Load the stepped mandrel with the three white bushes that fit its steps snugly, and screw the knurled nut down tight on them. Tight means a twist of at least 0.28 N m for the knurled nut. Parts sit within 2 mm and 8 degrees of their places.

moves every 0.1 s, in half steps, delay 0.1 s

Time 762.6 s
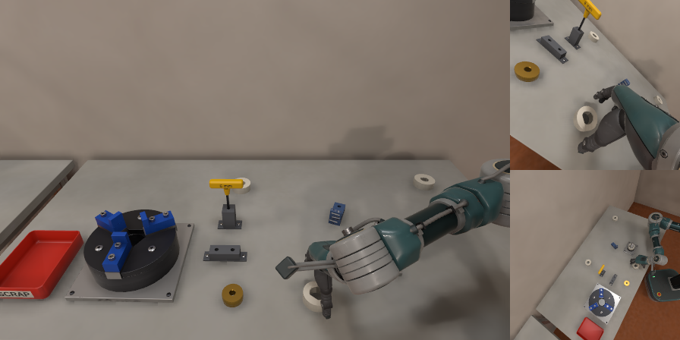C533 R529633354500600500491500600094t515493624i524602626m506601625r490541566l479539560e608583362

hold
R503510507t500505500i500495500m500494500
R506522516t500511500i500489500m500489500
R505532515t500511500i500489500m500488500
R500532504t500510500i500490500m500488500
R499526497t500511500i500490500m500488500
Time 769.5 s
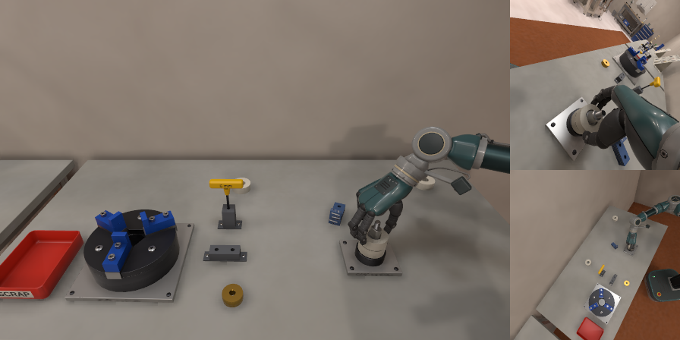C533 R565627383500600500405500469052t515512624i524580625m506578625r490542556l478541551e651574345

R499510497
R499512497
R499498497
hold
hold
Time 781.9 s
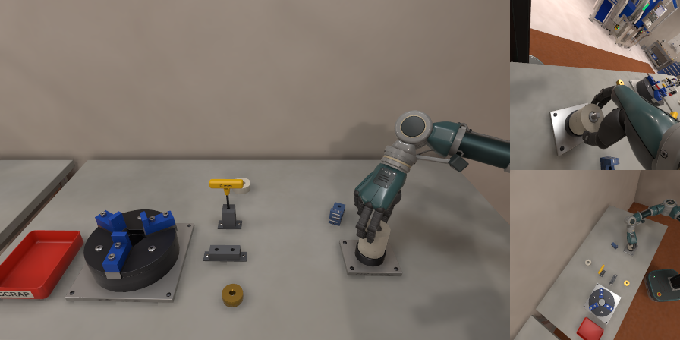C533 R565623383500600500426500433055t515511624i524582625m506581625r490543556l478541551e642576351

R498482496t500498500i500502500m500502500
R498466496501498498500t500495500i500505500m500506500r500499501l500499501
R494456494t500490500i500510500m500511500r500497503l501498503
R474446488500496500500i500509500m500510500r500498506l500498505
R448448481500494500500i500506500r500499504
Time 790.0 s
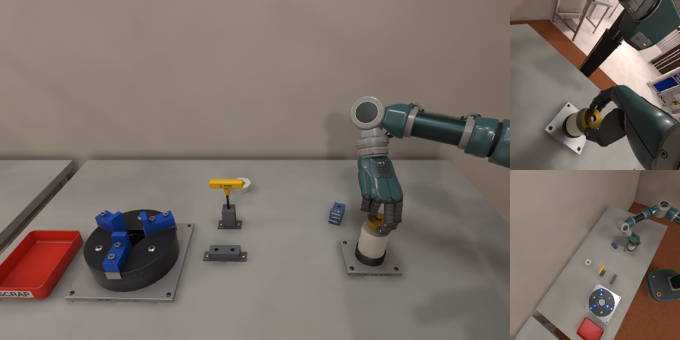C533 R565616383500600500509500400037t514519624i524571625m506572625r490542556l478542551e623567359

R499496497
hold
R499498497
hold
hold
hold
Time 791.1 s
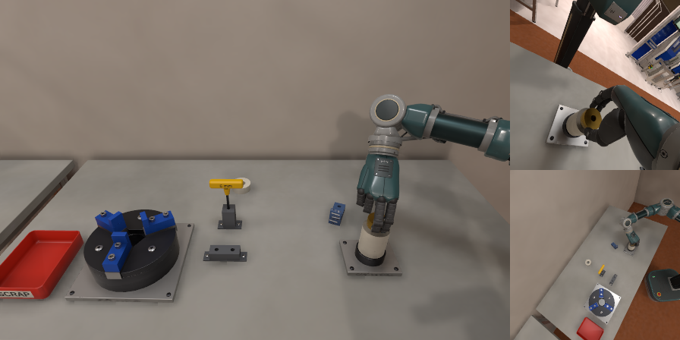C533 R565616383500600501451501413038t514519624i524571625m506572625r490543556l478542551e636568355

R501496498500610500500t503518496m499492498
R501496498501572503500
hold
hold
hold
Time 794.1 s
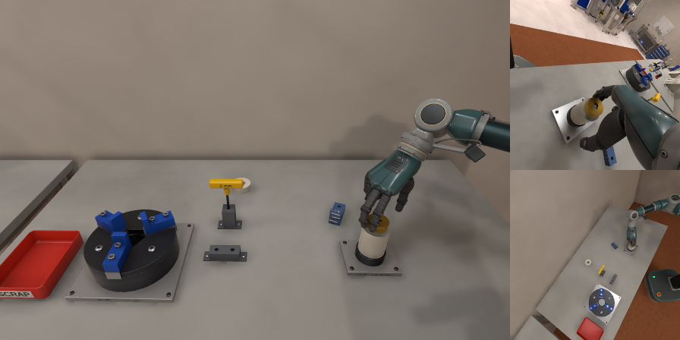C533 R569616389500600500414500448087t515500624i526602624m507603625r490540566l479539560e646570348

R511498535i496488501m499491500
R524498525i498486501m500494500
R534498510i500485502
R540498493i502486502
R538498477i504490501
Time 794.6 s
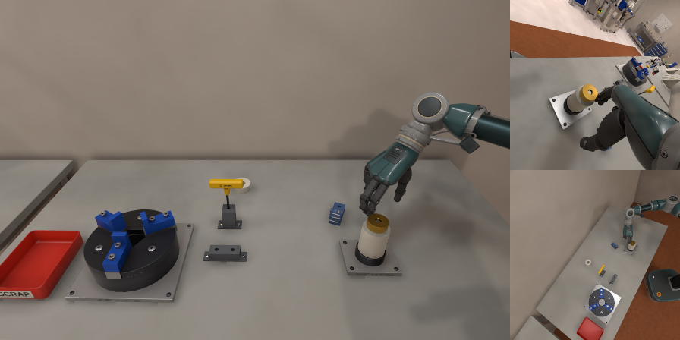C533 R575616396499600501413500450076t515500624i518589625m506593625r490540566l479539560e647570348

R532502461i505496501
R521502456i503502500
R511504453i502506500
R502506452i501507499m502509501
R489508455i500506500m503514502
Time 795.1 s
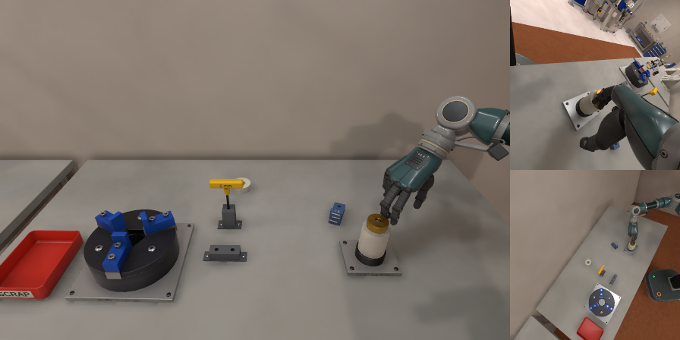C533 R581616387499600501413500450070t515501624i524590625m505581624r490540566l479539560e655570342

R475508465i500504500m503518502
R464508482m502521501
R458508499m501523501
R458504518m499517499
R463500531
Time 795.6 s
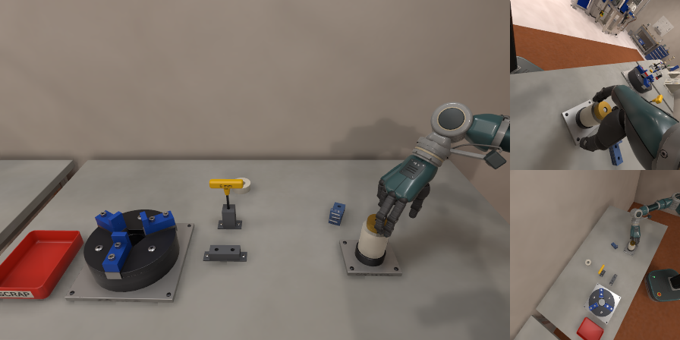C533 R573617384500600500414500448083t515501624i524593626m510604625r490540566l479539560e652570344

R476498534m497498500
R486498536i498497500m497490500
R500498538i497493501m498489501
R511498535i496489501m499492500
R523498524i497486502m500496500
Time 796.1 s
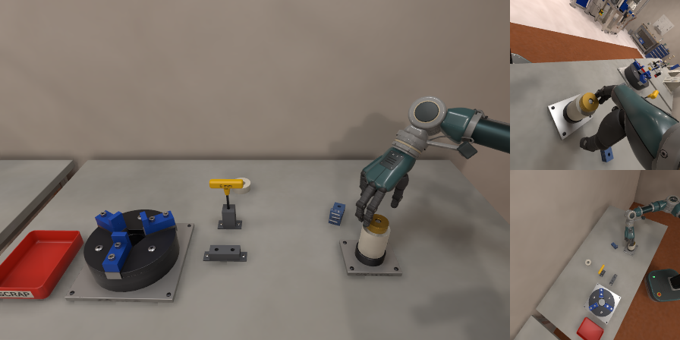C533 R569617393500600500414500449084t515501624i523603623m507595625r490540566l479539560e644571350

R533500512i500484502
R539500494i501485502
R543500478i503486502
R538500460i505492501
R525500454i505501501
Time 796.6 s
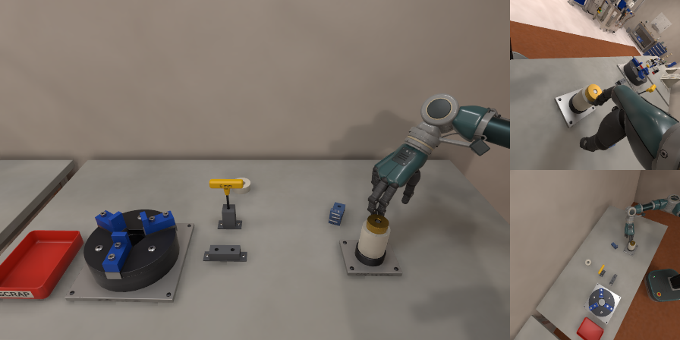C533 R578617394499600501413500451073t515500624i520584626m505592625r490540566l479539560e648571347

R512502451i503506500m502503500
R501504451i502508500m502509501
R488504456i501507499m503514501
R474506467m503518501
R466506483m502521501
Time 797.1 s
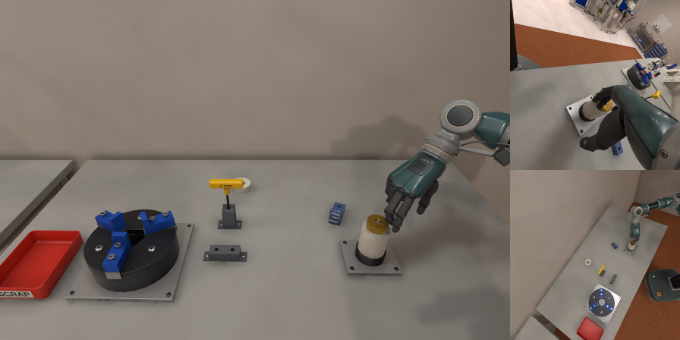C533 R580616383499600501414500450071t515501624i524592625m508581624r490540566l479539560e656570341

R461506498m501523501
R457506515m499518500
R460504525m497507500
R461502506m496499500
R460498484m497491500
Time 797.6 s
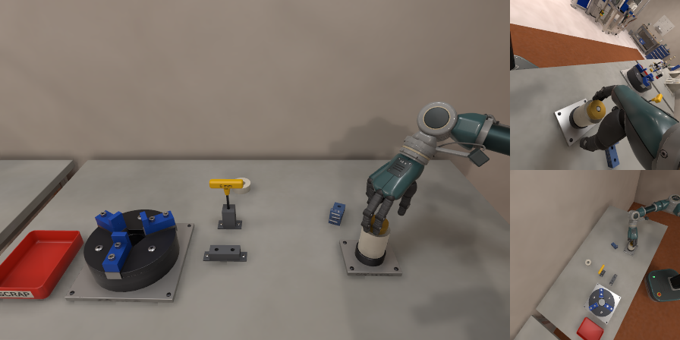C533 R569617385500600500414500449084t515500624i525594625m508605625r490540566l479539560e648571347

R472498480i498499500m498489500
Ri499500500
Rm500496500
hold
R501498498
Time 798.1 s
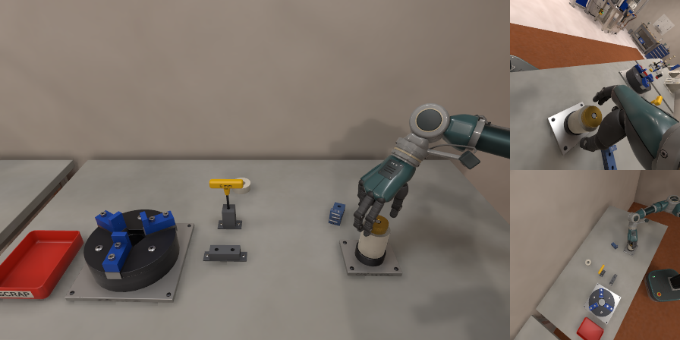C533 R566617383500600500414500449078t515500624i523593625m506594625r490540566l479539560e648572348

R515498507
R527500517
R520500527
R503500535
R501498539i499496501
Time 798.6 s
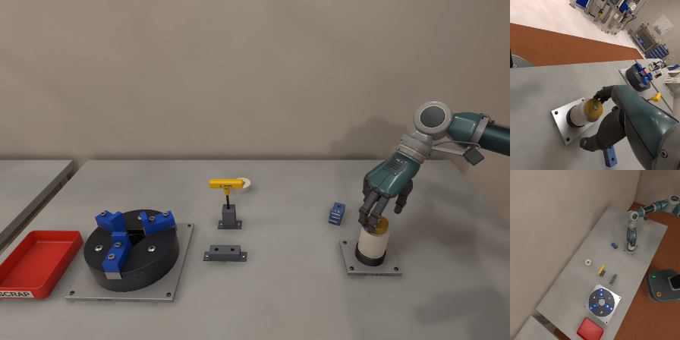C533 R569617388500600500414500449082t515500624i525600624m507595625r490540566l479539560e646572348

R510498537i499492502m500498501
R523498524i499489502
R533498512i500486502
R541500495i501483503
R546500484i503482503
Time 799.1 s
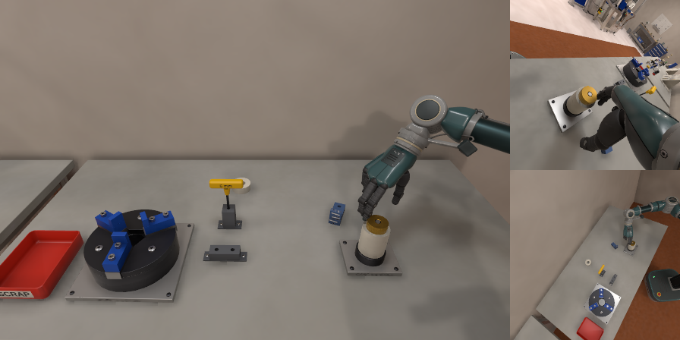C533 R573617395499600501413500451080t515500624i517599624m506593626r490540566l479539560e646572348

R555500478i506484502
R559502471
R542498453i506498500
R517498437i502507500m500501499
R487498435i501509499
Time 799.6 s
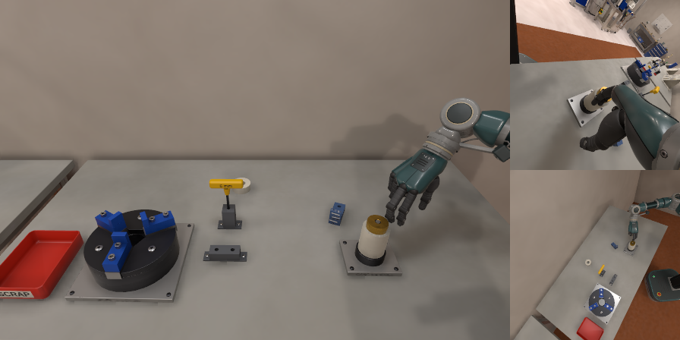C533 R585617386500600501414500450074t515500624i524585626m506593626r490540566l479539560e657571340

R465498444i499508499
R447500464
R436500485
R431498511e455500540
R435498527e443502544
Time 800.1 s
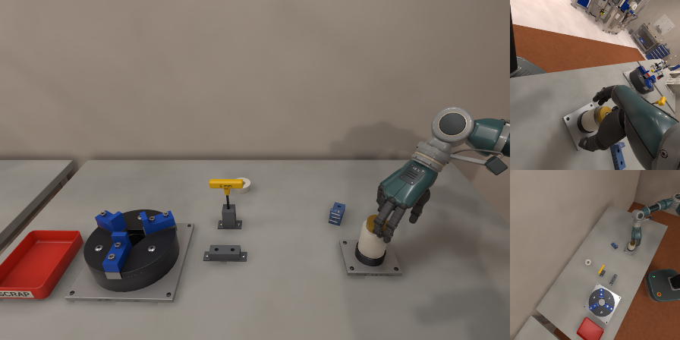C533 R571618380500600500414500449078t515501624i523593625m506594625r490540566l479539560e652572344

R457498522
hold
hold
hold
R496498500t500504500i500496500m500497500
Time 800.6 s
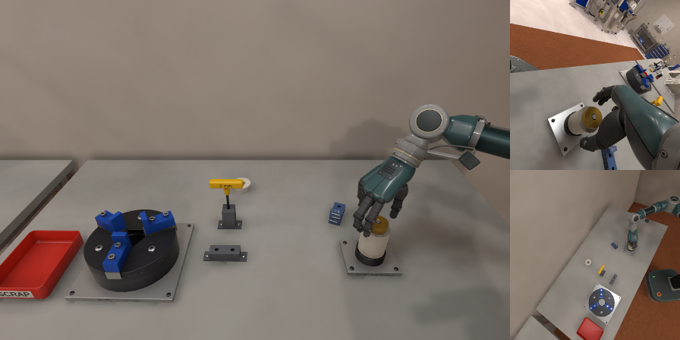C533 R566617383500600500414500449078t515501624i523593625m506594625r490540566l479539560e648572347

R492500502t500509500i500490500m500491500
R494500498t500513500i500486500m500488500
R498500496t500513500i500487500m500488500
R500500496t500511500i500488500m500488500
Rt500510500i500488500m500488500
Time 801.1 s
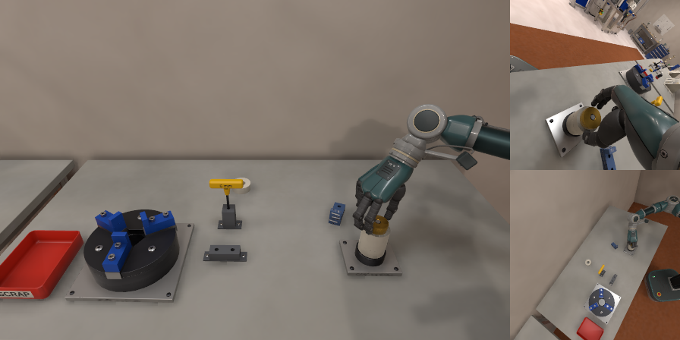C533 R565618383500600500414500449047t515516624i523576625m506579625r490540566l479539560e647572348

Rt500509500i500494500m500489500
Rt500504500i500501500m500496500
R501500498500502500500t501507499i500495499m500497499
R501500498500518500500t502524494i499487497m500490496r500500497l500500498
R499500497500534500500t504538486i498478494m500482492
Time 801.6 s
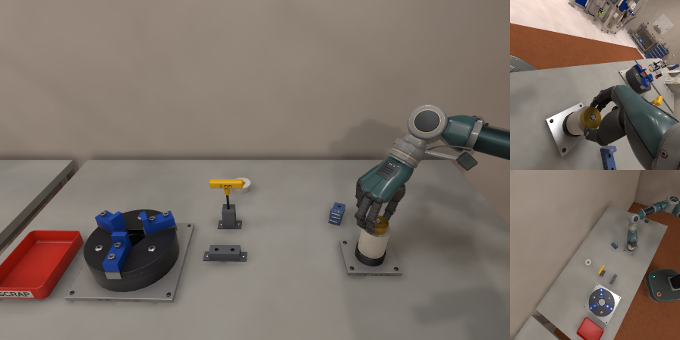C533 R565618383500600500412500453038t515520624i524573625m506572625r490540565l479539559e648572347

R499498497500546500500t505540484i497477493m499480492l501500497
R499498497500550500500t507541483i496476493m499478492r500500497l501501497
R498498499502554501500t510541484
R498498499502552501500r500500497l500500498
R498498499502540501500t513541483r500500497l500500498
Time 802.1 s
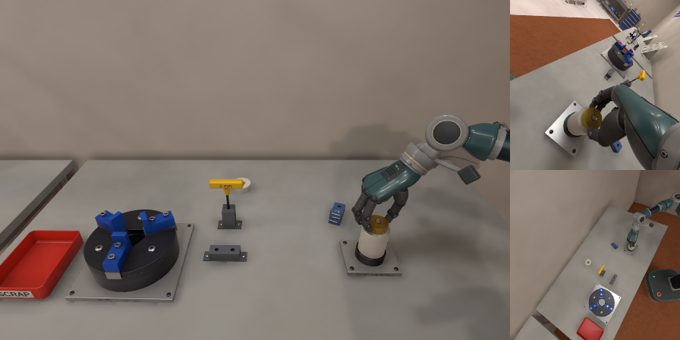C533 R565618383500600500400500494035t508521624i525570625m507572625r490540561l479540555e656571341

R498500499500494500500t515542483l500500498
Rt517542483r500501497l500501498
hold
hold
Rt515543482r499501498l500501498
R499500497t513536488i497482495m499483494r499501499l500501499
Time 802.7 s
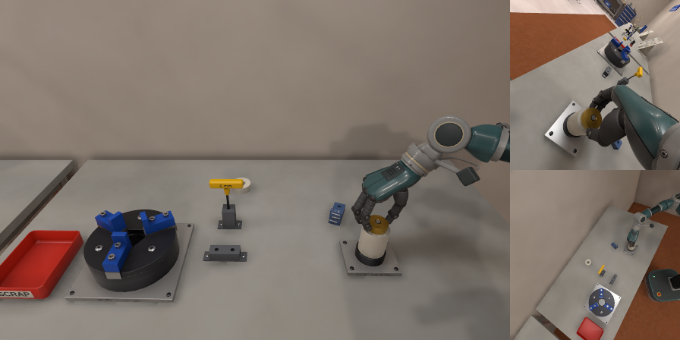C533 R565618383500600500400500491035t510521624i524571625m506571625r490542556l478541551e655571342

R499498497500500500500t505514497i499493498m500493498r500501500
R499498497500496500500t500499500i500501500m500501500r501499501l500499501
R499498497502494501500t500499500l500499501
R500496496502494501500t500499500i500502500m500502500
R500492496t500499500i500502500m500502500
R499486497t501495500i500505500m500505500r500500501l501500501
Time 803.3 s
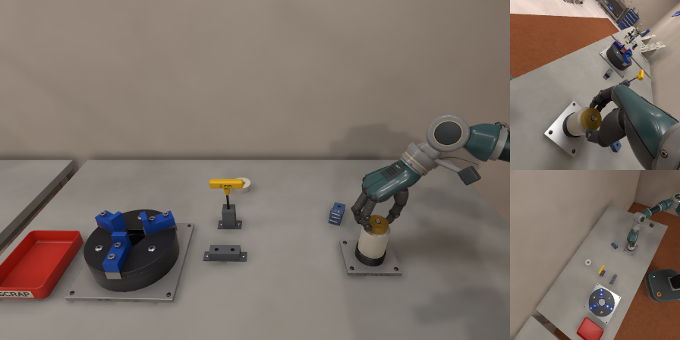C533 R565617383500600500401500486041t510518624i525574625m506574625r491541558l478540552e655571342

R499474497t503490500i499510500m500510500r499500503l500500502
R499462497500498500500t504488500i499514500m500514500l501499505
R499446494500496500500t503486500i499517500m500517500
R499432490500494500500t502485500i499515500m500517500r500501504l500499504
R499420476501494498500t501484499i500516499m500518500r500500504l500500502
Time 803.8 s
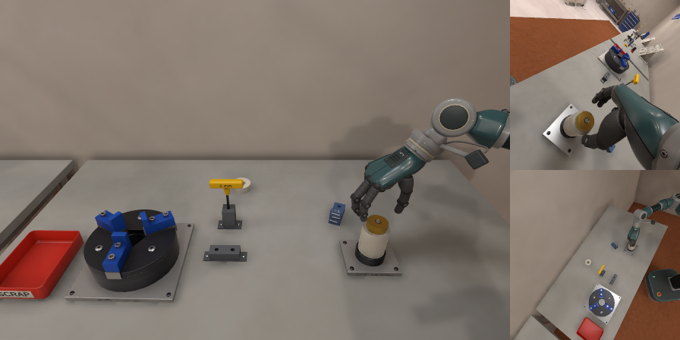C533 R565606382499600500401499484078t514501624i524593626m506594626r490541561l479539557e654570343

R502418461501494498500t501487499i500512499r500501503l500500502
R502428452498494499500i500508499r500500502
R503440454498494499500
R502456463r500499501
R501472472500496500500r500499501
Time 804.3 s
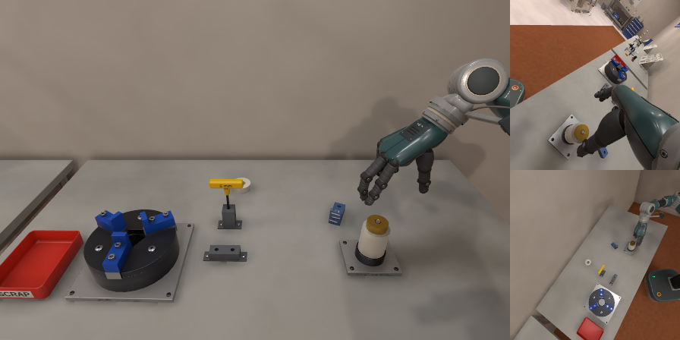C533 R566589372500600501402500479096t515488623i524605625m506606626r490541565l479539559e654567342

R500482481
R500490488
hold
hold
hold
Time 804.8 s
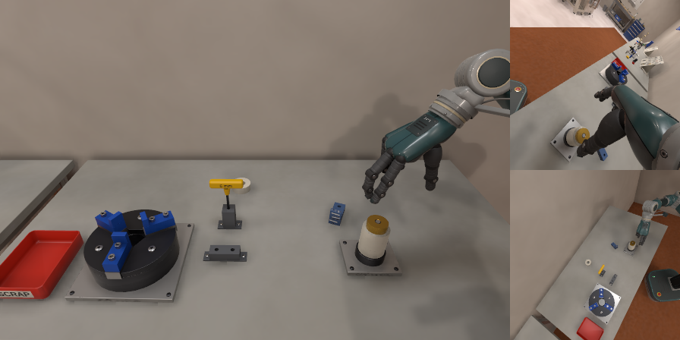C533 R566587370500600500402500478096t515488623i524605625m506606626r490540566l479539559e655567342

hold
hold
hold
hold
hold
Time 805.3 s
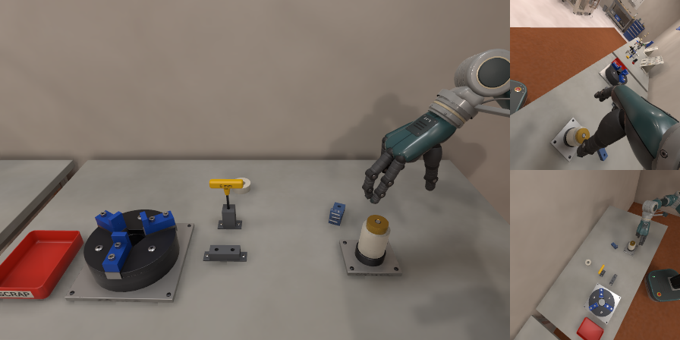C533 R566587370500600500402500478096t515488623i524605625m506606626r490540566l479539559e655567342

hold
hold
hold
hold
hold
hold
R499498497
done
